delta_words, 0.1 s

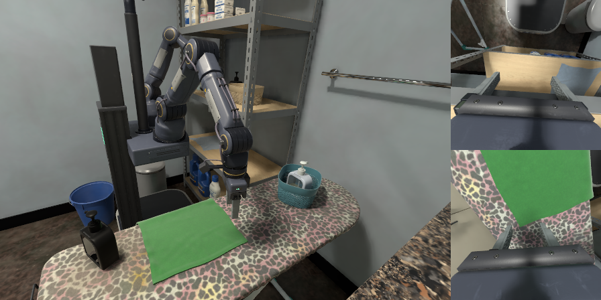R 40 427 527, 1 100 0, -21 0 98, 58. L -47 305 1238, 0 100 0, -53 0 85, 110. Camera 1197, 2 41 91, 100 -4 0

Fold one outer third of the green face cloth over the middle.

R left 36 down 19 near 29 ccw 8 L right 0 tipaway 0
